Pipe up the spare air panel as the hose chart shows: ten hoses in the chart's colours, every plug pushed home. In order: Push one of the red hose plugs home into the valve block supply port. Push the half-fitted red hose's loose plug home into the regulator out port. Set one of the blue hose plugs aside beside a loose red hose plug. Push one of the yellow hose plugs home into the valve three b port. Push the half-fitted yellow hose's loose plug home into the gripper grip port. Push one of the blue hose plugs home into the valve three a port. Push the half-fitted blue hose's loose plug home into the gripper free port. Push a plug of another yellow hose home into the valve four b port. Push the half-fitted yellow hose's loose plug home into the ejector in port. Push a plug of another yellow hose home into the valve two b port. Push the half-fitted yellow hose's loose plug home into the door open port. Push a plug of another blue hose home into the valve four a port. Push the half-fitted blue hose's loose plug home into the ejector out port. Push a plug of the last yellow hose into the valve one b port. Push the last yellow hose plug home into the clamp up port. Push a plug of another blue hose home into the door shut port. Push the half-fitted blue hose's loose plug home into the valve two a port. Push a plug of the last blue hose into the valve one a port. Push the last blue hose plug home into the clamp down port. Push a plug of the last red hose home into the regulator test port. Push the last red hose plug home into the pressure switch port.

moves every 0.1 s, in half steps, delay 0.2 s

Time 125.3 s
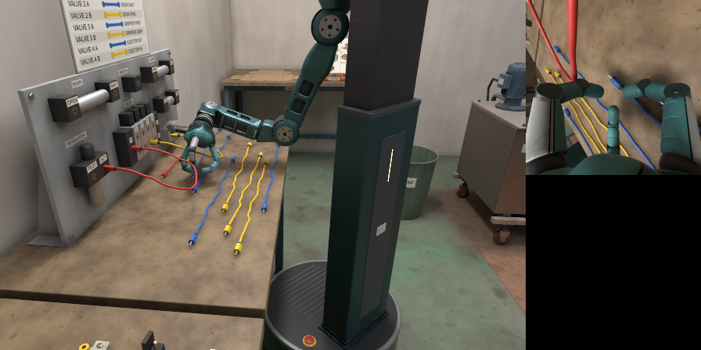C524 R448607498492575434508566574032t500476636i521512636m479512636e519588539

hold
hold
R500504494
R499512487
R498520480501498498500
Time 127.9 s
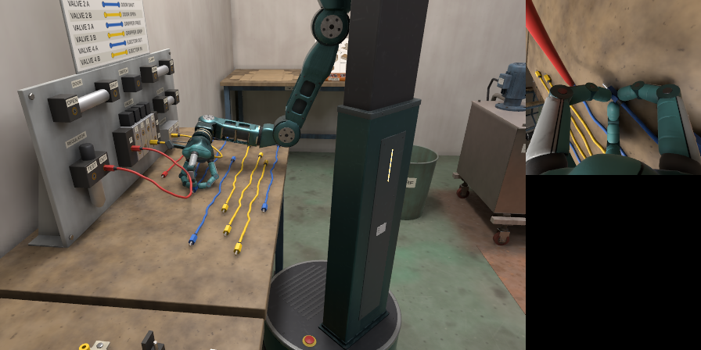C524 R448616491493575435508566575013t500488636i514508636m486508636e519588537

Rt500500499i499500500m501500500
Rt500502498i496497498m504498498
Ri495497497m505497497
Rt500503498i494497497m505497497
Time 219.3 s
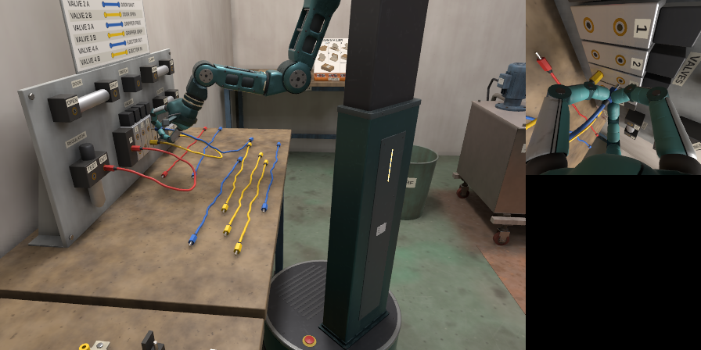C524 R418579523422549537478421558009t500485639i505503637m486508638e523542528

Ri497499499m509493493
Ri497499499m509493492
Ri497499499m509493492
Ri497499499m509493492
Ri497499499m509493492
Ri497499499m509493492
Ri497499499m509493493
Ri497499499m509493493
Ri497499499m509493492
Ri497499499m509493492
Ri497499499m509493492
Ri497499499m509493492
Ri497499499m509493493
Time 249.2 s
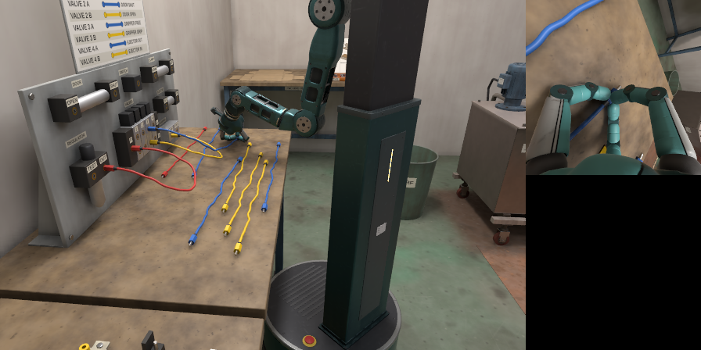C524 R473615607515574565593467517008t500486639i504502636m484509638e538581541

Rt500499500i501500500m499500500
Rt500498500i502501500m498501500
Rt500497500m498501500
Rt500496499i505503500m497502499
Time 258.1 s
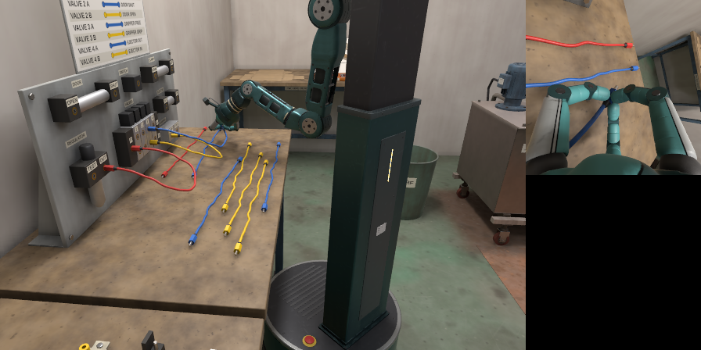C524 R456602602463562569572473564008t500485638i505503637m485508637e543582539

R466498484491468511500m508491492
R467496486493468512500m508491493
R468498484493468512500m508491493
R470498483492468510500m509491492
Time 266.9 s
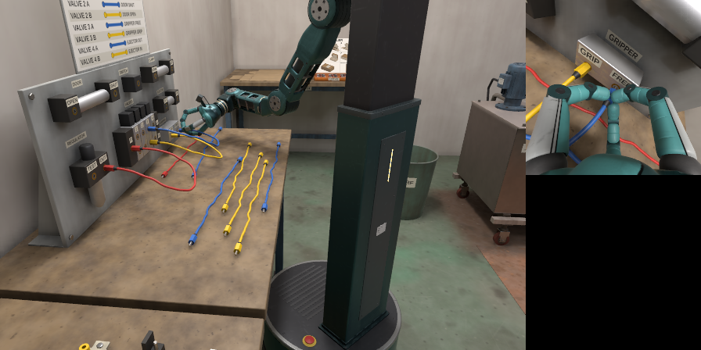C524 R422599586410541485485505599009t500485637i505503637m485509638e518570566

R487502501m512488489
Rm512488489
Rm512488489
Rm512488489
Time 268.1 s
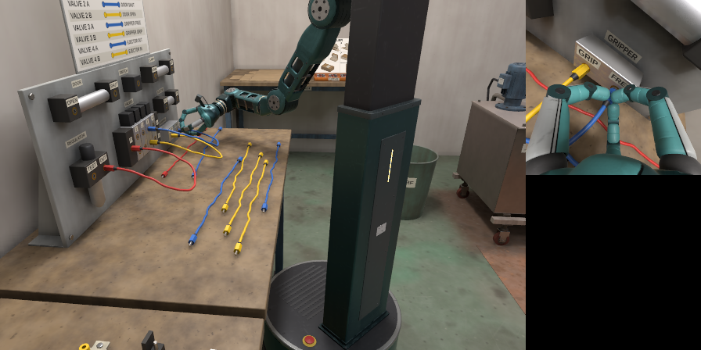C524 R421599586410541485486505599009t500485637i504503637m485509638e517569566

R515506495500504500500t500497500i503502500m497502500
R518508494t500497500i508505500m497502500
R513506495t500499499i509505500m499501499
R508506497500502500500m501499499
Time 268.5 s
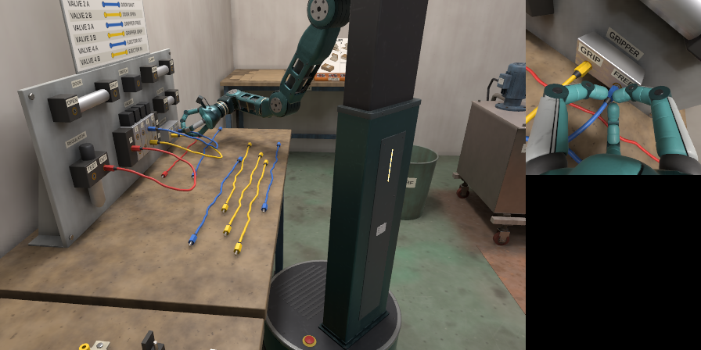C524 R423600585410541487488505599015t500482638i507504637m482510638e519571565

Rt500501499m503498499
hold
hold
Rt500504500i496498500m503498500
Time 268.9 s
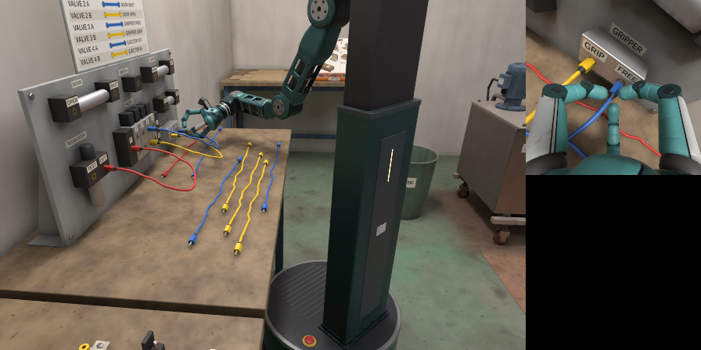C524 R424601585410541488489505599021t500481636i515509637m483510637e521572563

Rt500505500m504498500
Rt500502500i498499499m502499500
Rt500505497i492495494m508496495
Rt500501500i499499500m502499500
Rt500504497i493496496m506496496
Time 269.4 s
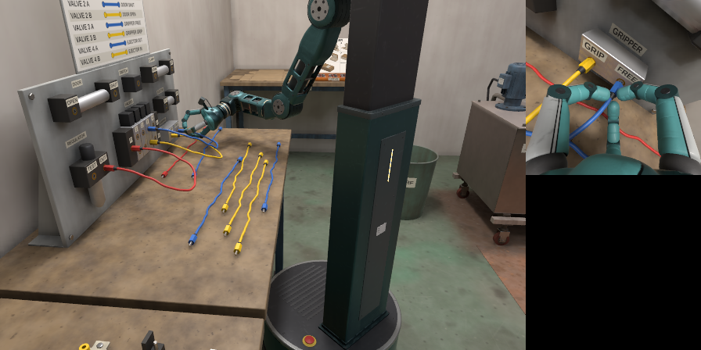C524 R424601585410541488489505599013t500486636i513507637m487508636e521572563

Rt500508495i491495494m510494493
Rt500507496i491495494m509495494
R497500501t500503499i498499500m504498498
R493498501t500501500i502501503m501499500
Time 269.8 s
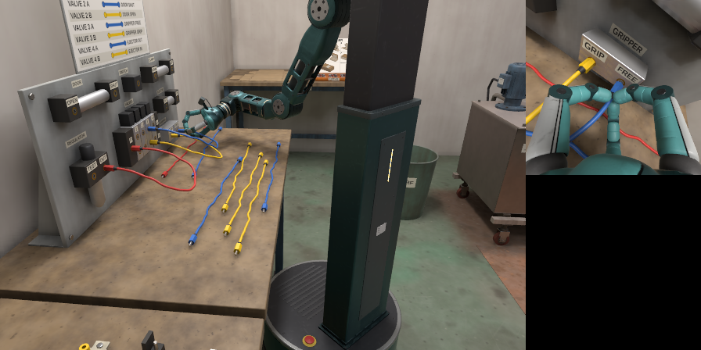C524 R424601585410541488489505599004t500488635i507504633m490506635e521572563

R488496504
R483498504
R479498504t500501500m501499500
R474498504i502501502
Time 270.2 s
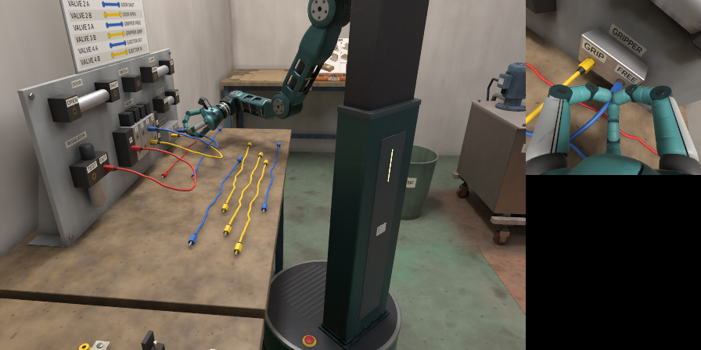C524 R424601585410541488489505599005t500488636i507504634m490506635e520572563

R470498505m501499500
R469498507i501501502m502499500
R474500504t500503500i500500501m504498499
R475498507t500504499i498499500m505497498
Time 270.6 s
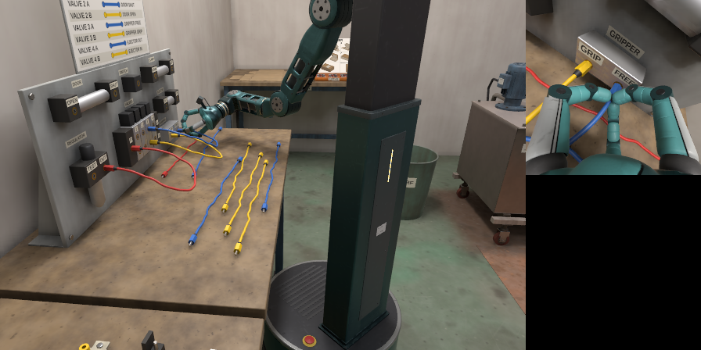C524 R422600585410541487489506599006t500487635i507504633m489506635e518570565

Rt500505498i497498499m507496496
R475496507
R475494507
Rt500506498i496498499m508495496
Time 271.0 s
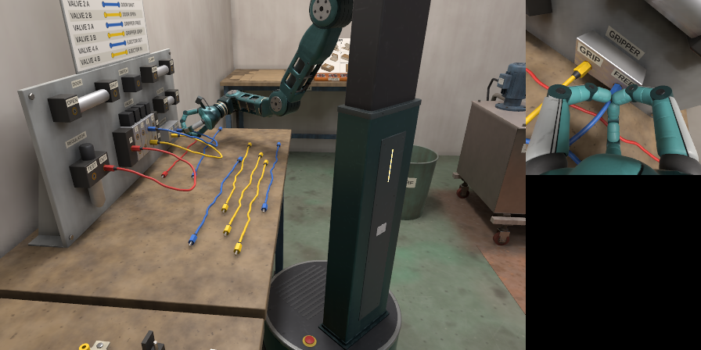C524 R421600585410541487488506599006t500487635i506504633m489506635e518570565

R477492508
R476490510
R479490509
R489492506
R494494504t500505498i498499499m507496496
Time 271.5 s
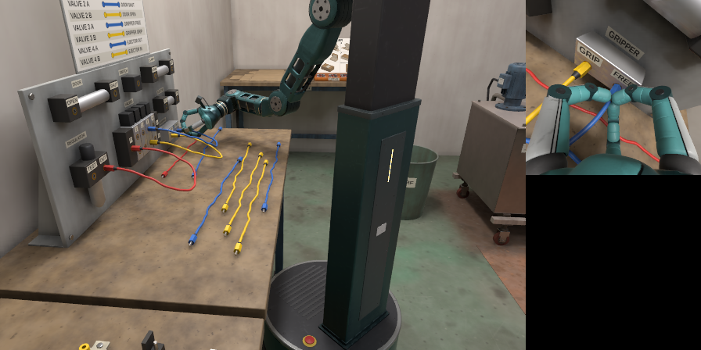C524 R422600585410542487488506599005t500487635i506503633m489507635e518570565

R494496504501500503500i499499500m506496497
R494496504t500503499i500500501m505497498
Rt500502499i501501501m503498498
Rt500502500i502501502m503498499
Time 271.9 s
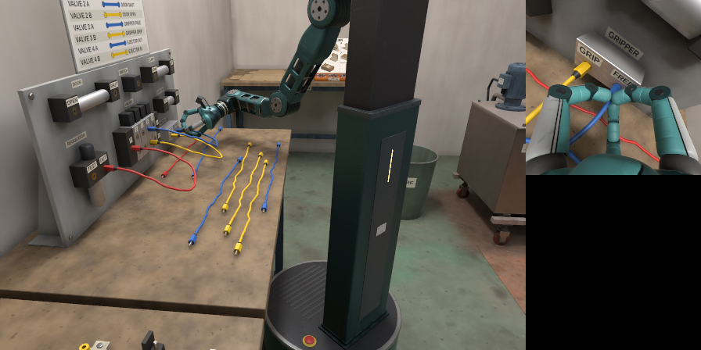C524 R422600585410541487488506599005t500487636i506503633m489507636e519571565

R494496504m502499499
R497496503t500498500i506503502m499501500
R498496504t500492500i511507502m493504500
R503498503t500489501i514508502m491505500
R507502499t500491500m492505500
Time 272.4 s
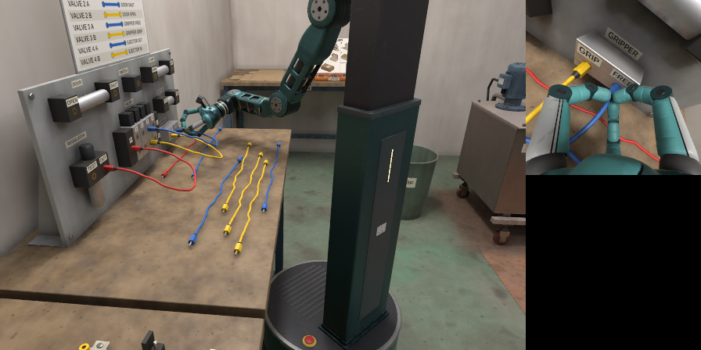C524 R422600586409541487488505599009t500486636i509505635m488507636e519571565

R512502496
R514498497
R513496501
R512492503
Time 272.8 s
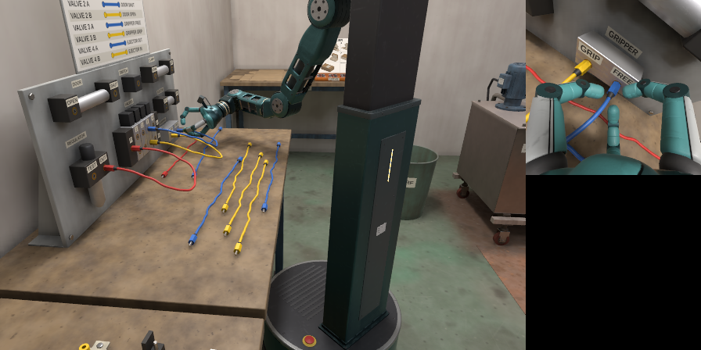C524 R424600586409541487488505599031t500476636i521512637m479512636e520571564

R519486506
R525482508502500501500
R523482507506502502500
R516484502512506503500
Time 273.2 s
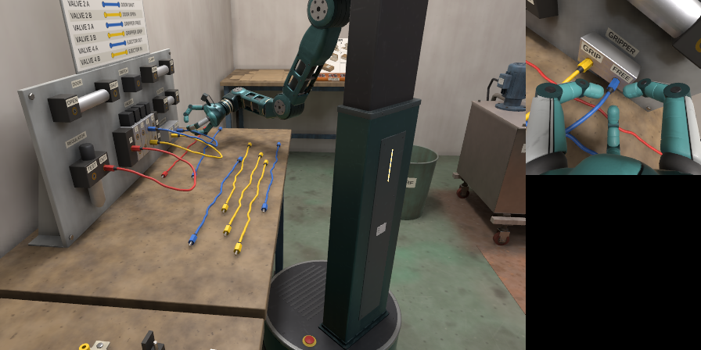C524 R427597587409541487489505599032t500476636i521512637m479512636e522572563

R505494493522510505500
R493504486529512508500
R488506482533512509500
R490502483534512512500
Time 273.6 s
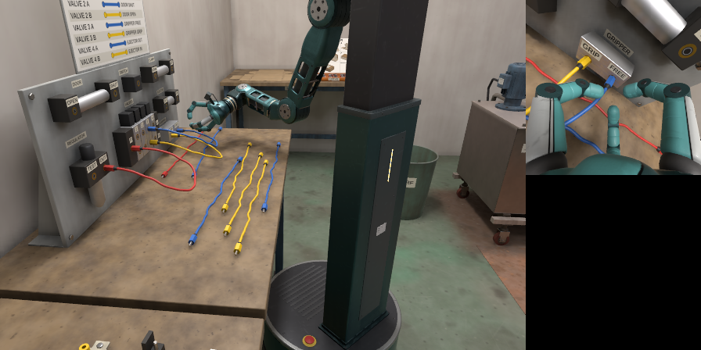C524 R430595587408539497494492600032t500476636i521512637m479512636e526575559

R492496482534510512500
R496492483534510512500
R499488482534510512500
R501484481534508512500
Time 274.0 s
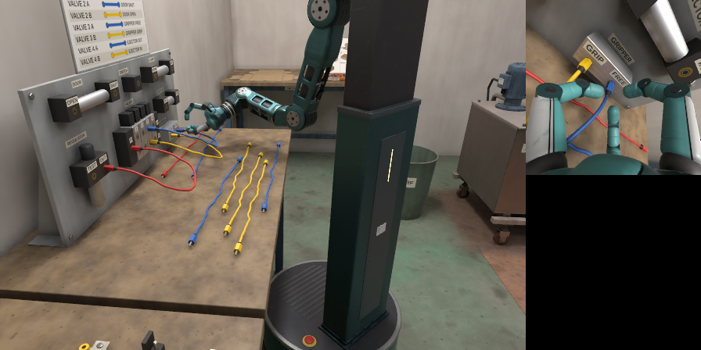C524 R427595583405529514504467594032t500476636i521512637m479512636e532579550

R503478482536506513500
R506476481535506515500
R508474482535506515500
R510472482535506515500
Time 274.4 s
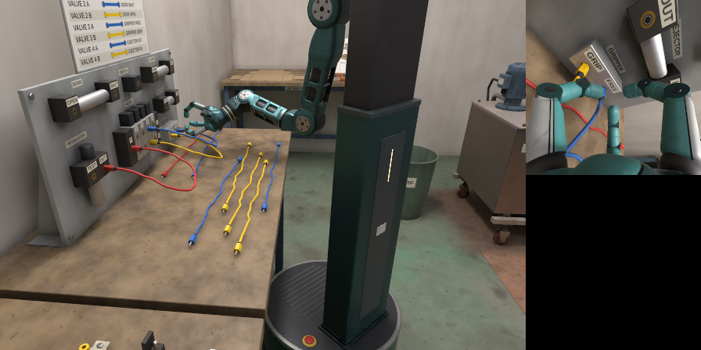C524 R428590580404514525513444582032t500476636i521512637m479512636e538581543

R510470482534506512500
R510470480534504512500
R513470479536504513500
R515470480536504513500
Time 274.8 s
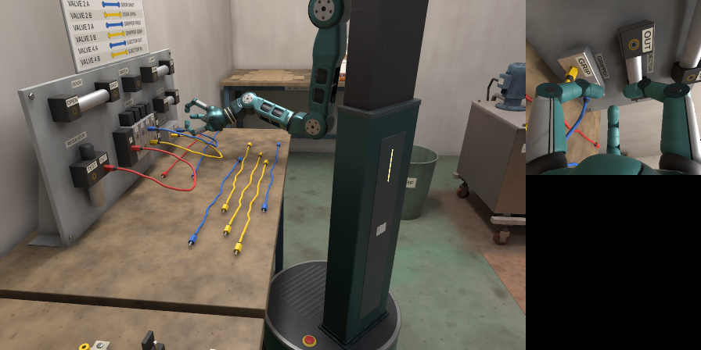C524 R430583576405497531523427564032t500476636i521512637m479512636e545582537

R513470479536502513500
R514470478535502510500
R514470478537502511500
R514472476537502511500
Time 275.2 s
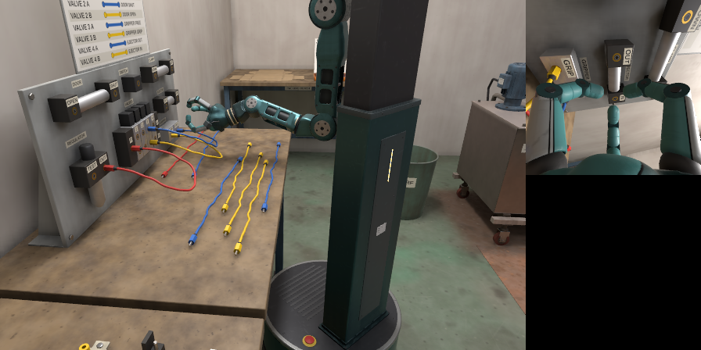C524 R433576571407480530532415542032t500476636i521512637m479512636e551582534

R515474474536502513500
R514474471535500510500
R515476469535500510500
R515478469537500511500
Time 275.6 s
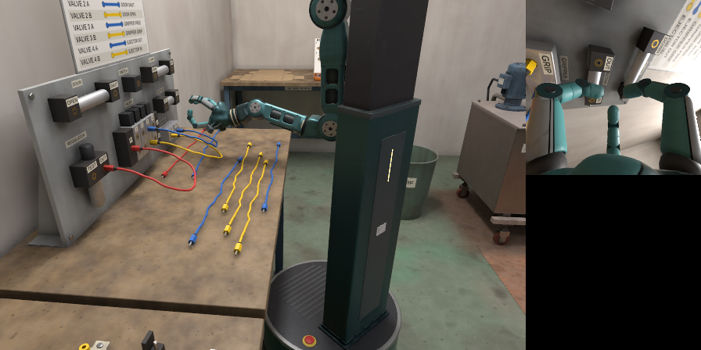C524 R436570566410464523540410517032t500476636i521512637m479512636e556582532

R514480467537500509500
R514480467537500509500
R513482464537498509500
R514488462536498508500
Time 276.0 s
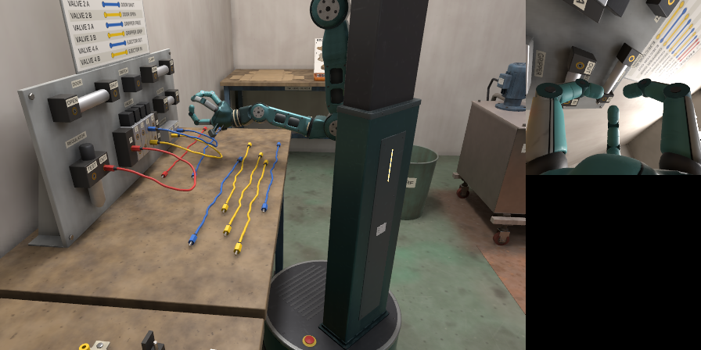C524 R439564558413453512546412492032t500476636i521512637m479512636e561581531

R514490460536498508500
R512492460536498508500
R513494458537498509500
R514496456537496509500
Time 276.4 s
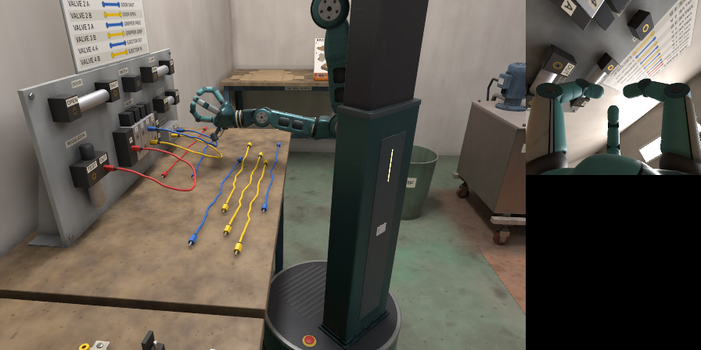C524 R443561549416446496552421469032t500476636i521512637m479512636e564581531

R515498454536496508500
R515500454535496510500
R515504452537496511500
R514504452537496509500
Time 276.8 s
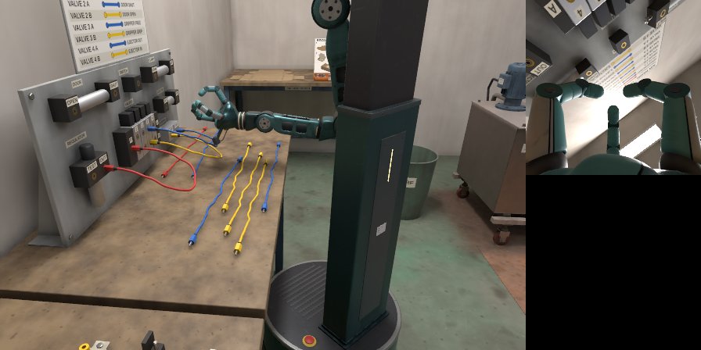C524 R446561539420444479558436450032t500476636i521512637m479512636e567580532

R515504448536494508500
R516506446535492510500
R516506446536492513500
R516506446536492513500
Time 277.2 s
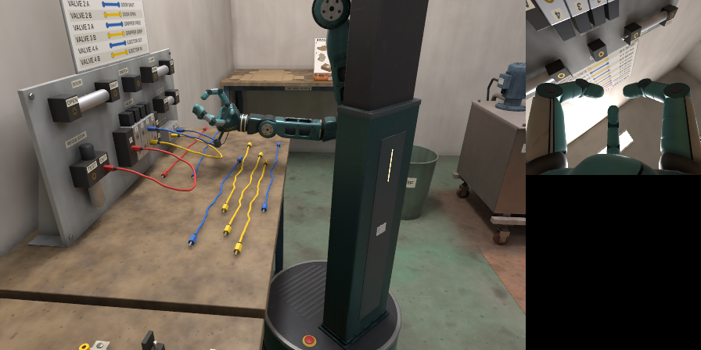C524 R450562528425447461564456437032t500476636i521512637m479512636e569580532

R517508442534490512500
R517510442534490512500
R517510442534490512500
R519510443533488514500
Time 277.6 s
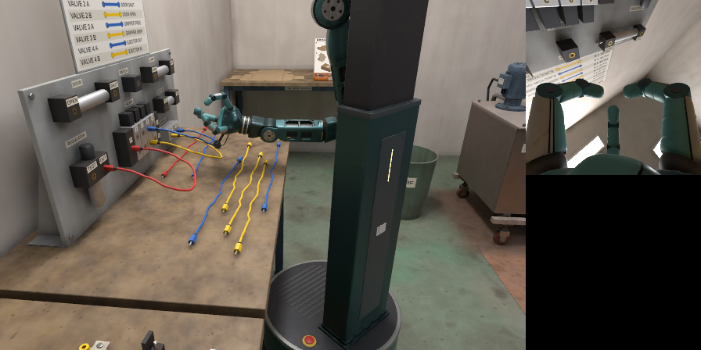C524 R454563516433452443572480433032t500476636i521512637m479512636e570579534

R520510441533488514500
R520512441532488516500
R522514442532486516500
R522516442532486516500
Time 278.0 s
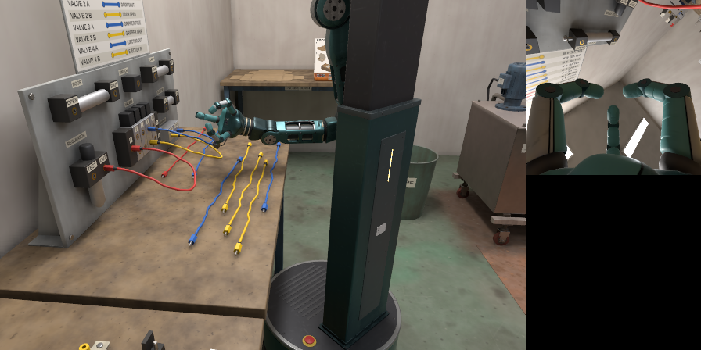C524 R458566503443463427578504437032t500476636i521512637m479512636e570579535

R524516443532486516500
R523516445532484516500
R522518446530484517500
R522520446530484517500
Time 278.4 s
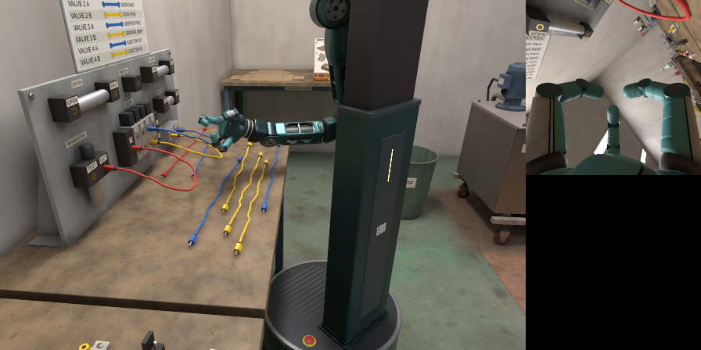C524 R464570490455476414582528449032t500476636i521512637m479512636e570580537

R524522447530484517500
R523520449530484517500
R523522451530482517500
R522524453530482517500
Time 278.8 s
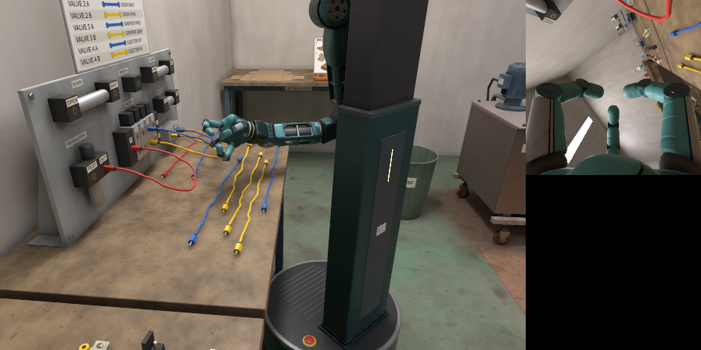C524 R469575478468491406581548468032t500476636i521512637m479512636e567580538

R521526455529482519500
R519524454529484519500
R518524458530484517500
R515524459529484519500
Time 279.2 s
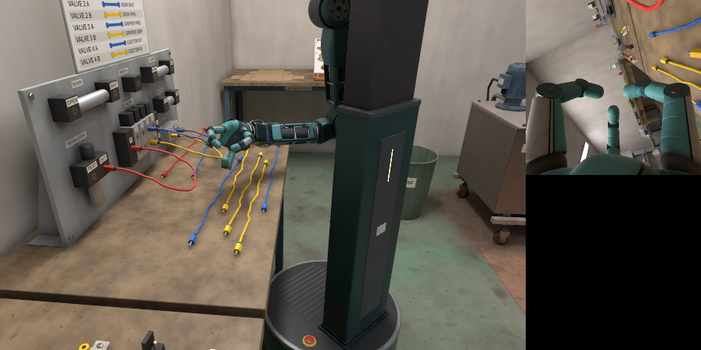C524 R475580467480509402576564491032t500476636i521512637m479512636e564581538

R512524462529484519500
R511524463529484519500
R508524466529486519500
R508526466529486519500
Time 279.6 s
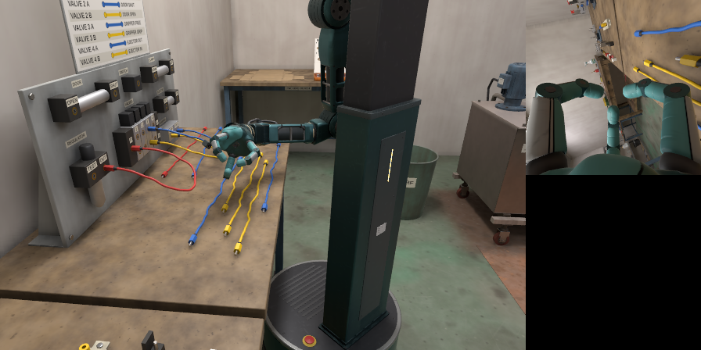C524 R478586458489529405566574515032t500476636i521512637m479512636e559581538

R506526470529488519500
R502526470528488520500
R499526471528488520500
R498524478526490520500
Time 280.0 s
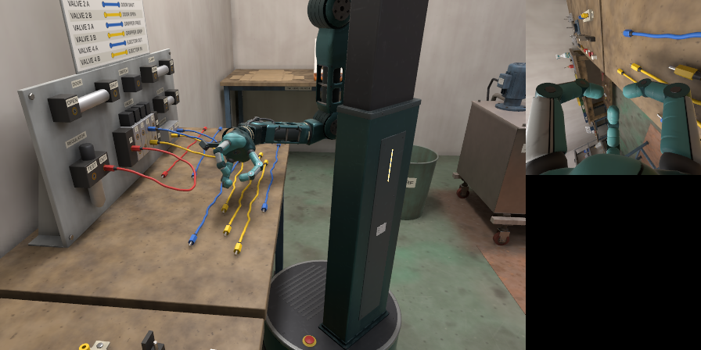C524 R480593451492548412552577537032t500476636i521512637m479512636e554582537

R498514488
hold
R502498501500500500500
hold
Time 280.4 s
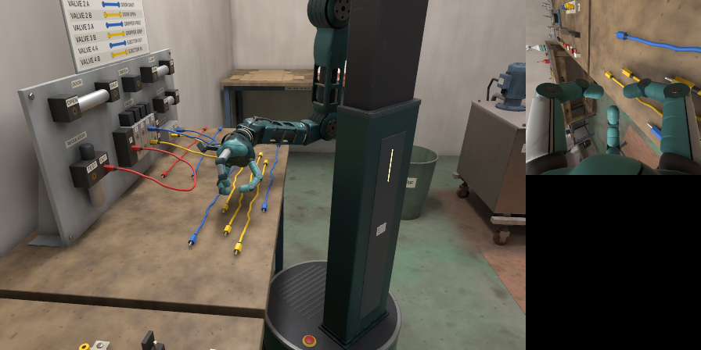C524 R479597447491559420541576551032t500476636i521512637m479512636e549582535

hold
R496512490513496510500
R494524478525492519500
R491526475526492522500
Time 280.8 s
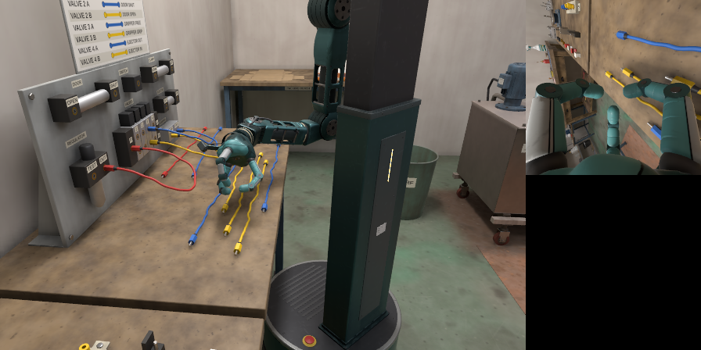C524 R479597447491560420541575552032t500476636i521512637m479512636e549582535

R490526476524494521500
R493526480519494517500
R494522482514496512500
R495520487510498508500
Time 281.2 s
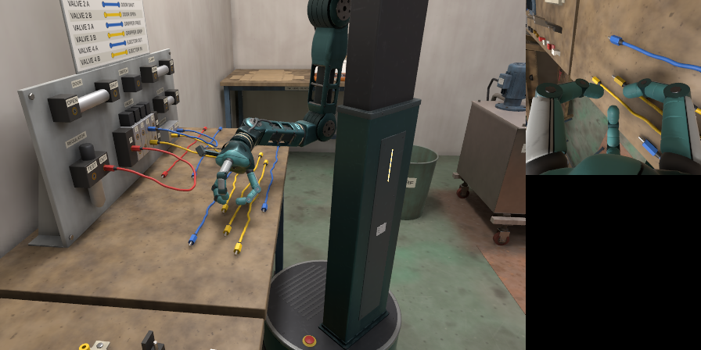C524 R477604442484572432526569567032t500476636i521512637m479512636e545582532

R498516490505498504500
R500512496
hold
R500500500
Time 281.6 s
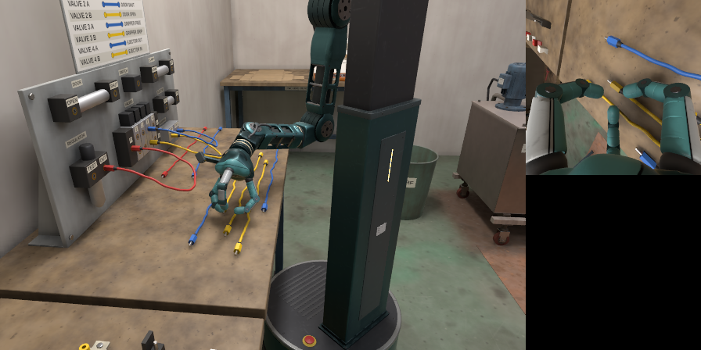C524 R476608440482575436521566572032t500476636i521512637m479512636e543582530

hold
R500500500502500501500
R500502496504498500500
R498506488510494498500
R498512484517488496500
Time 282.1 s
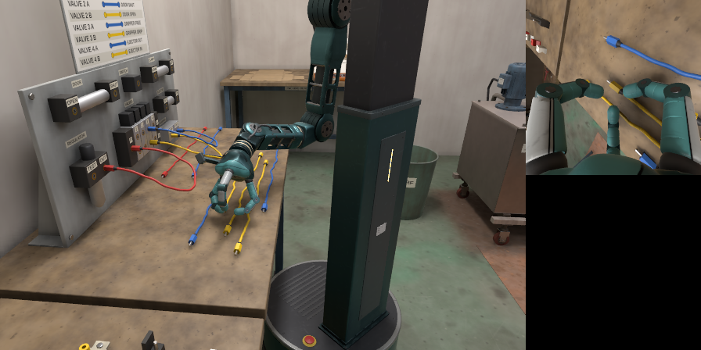C524 R476608440482575437520566573032t500476636i521512637m479512636e542582529

R498516480519486495500
R496520479519486497500
R498522480516488498500
R499518487512494498500
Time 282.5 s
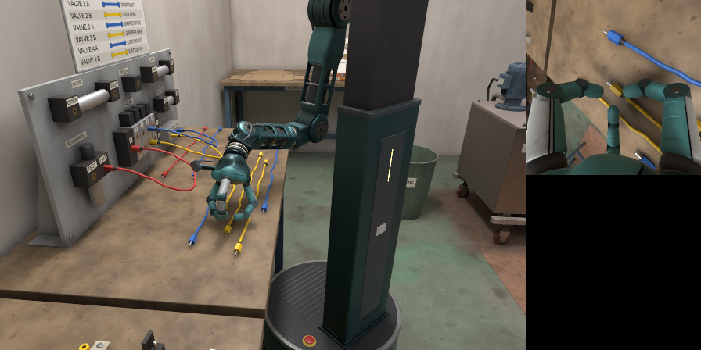C524 R476611436489583445516556581032t500476636i521512637m479512636e537580525

R498512495505498498500
R492506499
R486502503
R479500504
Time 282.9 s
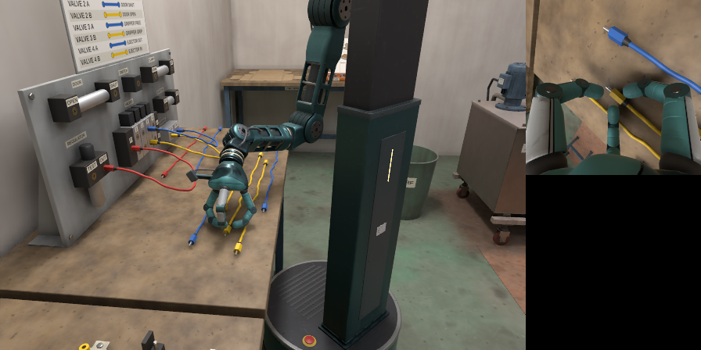C524 R476615434493587451512550586032t500476636i521512637m479512636e532579520

R475498503
R480500502
R486500503
R493500501
